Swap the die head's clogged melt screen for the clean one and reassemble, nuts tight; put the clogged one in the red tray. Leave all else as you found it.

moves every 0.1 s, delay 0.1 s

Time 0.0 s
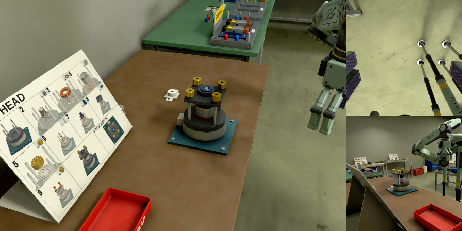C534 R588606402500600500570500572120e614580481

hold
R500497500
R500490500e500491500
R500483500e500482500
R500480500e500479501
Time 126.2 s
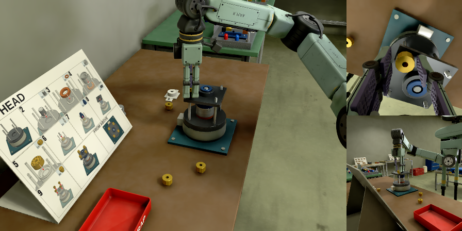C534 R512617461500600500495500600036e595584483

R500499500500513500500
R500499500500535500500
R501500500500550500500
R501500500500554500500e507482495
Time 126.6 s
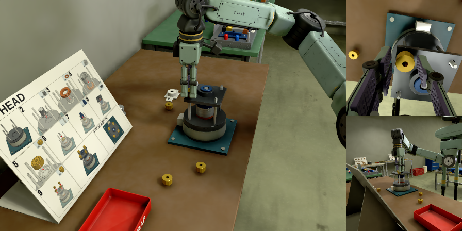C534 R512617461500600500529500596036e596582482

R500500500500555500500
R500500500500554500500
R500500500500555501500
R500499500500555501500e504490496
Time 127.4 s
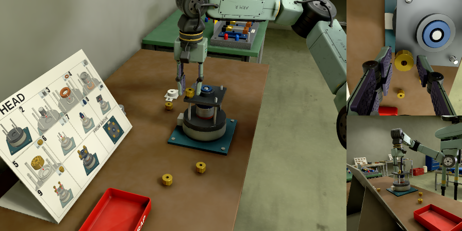C534 R512617461500600500593500462036e599571478

R500500500500554500500e501499500
R500501500500554500500e500501501
R500500500500555500500e501499500
R500500500500555500500e501502501
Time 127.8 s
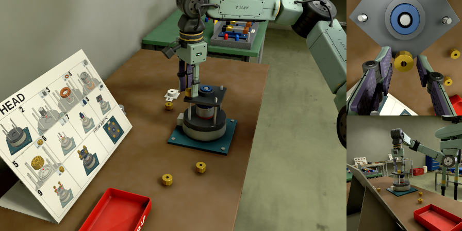C534 R512617461500600500526500403036e599571478

R500500500501556500500e501498499
R499500500501555500500e500501500
R500500500500555500500e500500500
R500500500500555500500e499504502
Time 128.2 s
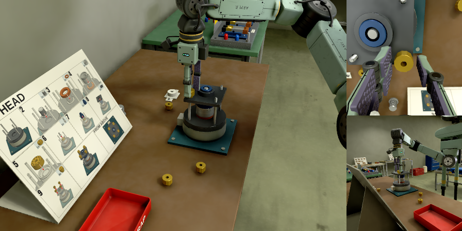C534 R512617461500600500446500416036e599571478

R500500500500556500500e500500500
R500500500500555500500e500502501
R500500500500556500500e501499500
R500500500500554500500e500502501
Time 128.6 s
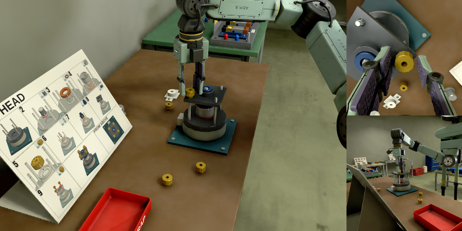C534 R512617461500600500404500474036e599572479

R500500500500555500500
R500500500500554500500e500499499
R500500500501554500500e500500500
R500500500500555500500
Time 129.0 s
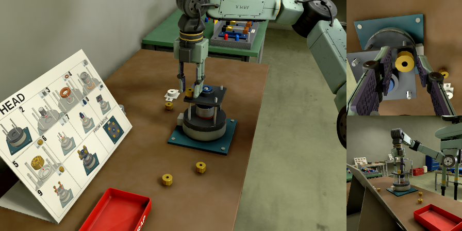C534 R512617461500600500415500553036e599571478

R500500500500543500482
hold
R500500500500491500500
R500500500500465500500
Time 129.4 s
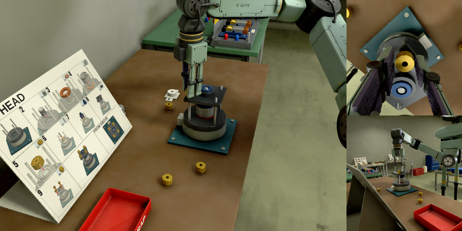C534 R512617461500600500443500582027e600568477

R500500499500449500500
R500500499500444500500e494522509
R500500499500444500500
R500500499499444500500
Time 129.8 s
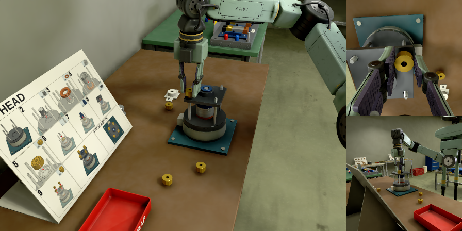C534 R512617461500600501404500529026e598574480

R500500499499444499500
R500500499500444499500e497507502
R500500499500444500500e499503501
R500500499500444500500e500502501
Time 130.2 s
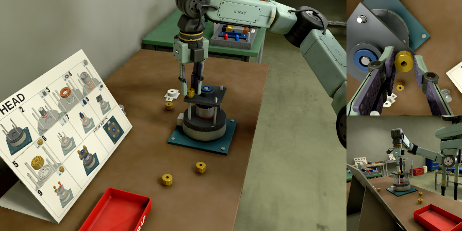C534 R512617461500600500414500449026e596580482

R500500500500445500500e500500500
R500500499500445500500
R500500499500446500500e500498499
R500500499500445500500
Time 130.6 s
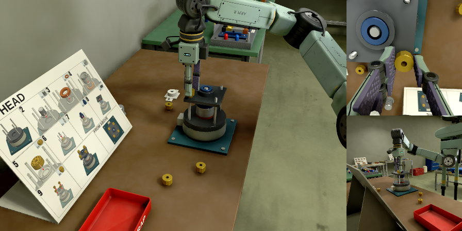C534 R512617461500600500490500401026e596580482

R500500499500445500500e501497499
R500500499500444500500e500497499
R500501499500444500500e499500500
R500501499500444500500e499500500
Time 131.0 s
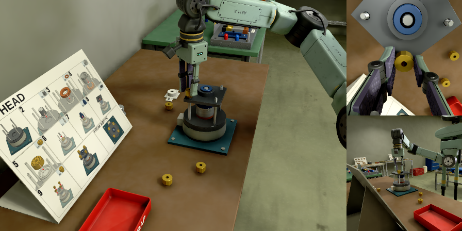C534 R512617461500600500567500426026e597580482

R499501499500445500500
R499501499500445500500e500498499
R499501499500446500500
R499501499500445500500e500497499
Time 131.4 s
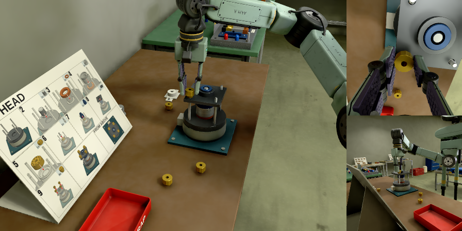C534 R512617461500600500599500488026e596580482

R499501499500445500500e500499500
R500501499500445500500e499501500
R500500499500444499500e499500500
R500501499500444499500
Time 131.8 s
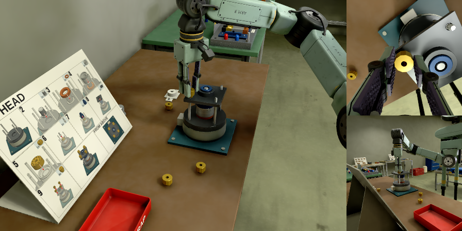C534 R512617462500600500576500564026e597580482

R500501499500444499500e499500500
R500501499500445500500e500498499
R500501499500457500500
R500501499500480499500
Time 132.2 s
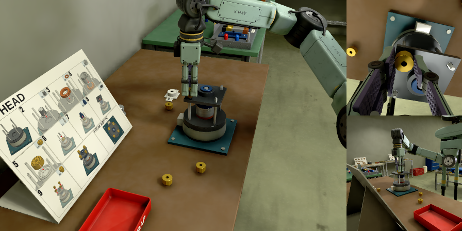C534 R512617461500600500506500600026e596580482

hold
R500501499500500500500
hold
R500501499500500500515
R500501499500500500510
